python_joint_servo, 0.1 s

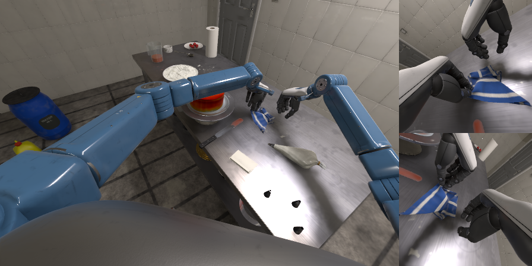R joints 52 33 -38 74 55 -70 -12, 916 -293 55, 1 -5 -100, 85 53 -2, 28, tips 22 41 177, 30 91 178, 5 91 178, -18 92 173, -39 95 155. L joints 75 6 -81 59 57 -55 27, 924 -129 55, 0 0 -100, -87 50 0, 0, tips 21 -57 177, 30 -74 179, 6 -70 178, -18 -70 172, -39 -73 155. Torso joints 381. Camera 137 16 652, 65 16 -75, 23 -97 0
right.servo_j([0.914, 0.572, -0.655, 1.296, 0.960, -1.216, -0.216])
right.gripper.move(0.028)
right.move_thumb(0.022, 0.041, 0.177)
right.move_index(0.030, 0.091, 0.178)
right.move_middle(0.005, 0.091, 0.178)
right.move_ring(-0.018, 0.092, 0.173)
right.move_little(-0.039, 0.095, 0.155)
left.servo_j([1.313, 0.110, -1.407, 1.030, 1.004, -0.956, 0.469])
left.gripper.move(0.000)
left.move_thumb(0.021, -0.057, 0.177)
left.move_index(0.030, -0.074, 0.179)
left.move_middle(0.006, -0.070, 0.178)
left.move_ring(-0.018, -0.070, 0.172)
left.move_little(-0.039, -0.073, 0.155)
torso.move(0.381)

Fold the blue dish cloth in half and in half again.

right.servo_j([0.929, 0.563, -0.655, 1.251, 1.042, -1.226, -0.365])
right.move_thumb(0.021, 0.042, 0.176)
right.move_ring(-0.018, 0.091, 0.173)
left.servo_j([1.310, 0.109, -1.407, 1.024, 1.003, -0.952, 0.465])
left.move_thumb(0.024, -0.084, 0.167)
left.move_index(0.028, -0.058, 0.173)
left.move_middle(0.007, -0.063, 0.175)
left.move_ring(-0.018, -0.071, 0.172)
